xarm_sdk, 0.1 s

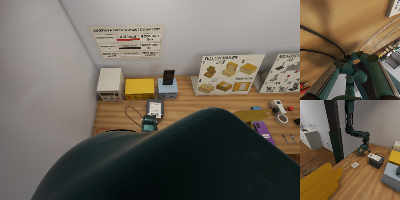R 171 -170 28, -51 1 -86, -86 3 51, 19, tips 0 29 104, 11 6 150, -11 6 151. Base. Head -42 62. Camera 78 -43 860, 35 -31 -88, -67 -74 0
arm.set_servo_cartesian([171.4, -169.5, 28.2, 149.6, 0.0, -91.7])
arm.set_gripper_position(109)
arm.move_thumb(0.0, 28.7, 103.5)
arm.move_index(10.6, 6.1, 150.4)
arm.move_middle(-10.8, 6.2, 151.0)
base.move(0.0, 0.0, 0.0)
head.move(-41.9, 61.9)

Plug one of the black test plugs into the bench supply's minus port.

arm.set_servo_cartesian([178.2, -165.7, 41.1, 149.6, 0.0, -85.2])
arm.set_gripper_position(24)
arm.move_index(-0.3, 0.2, 143.8)
arm.move_middle(0.0, -0.6, 144.8)
base.move(-0.2, 0.0, 0.0)
head.move(-41.8, 61.9)
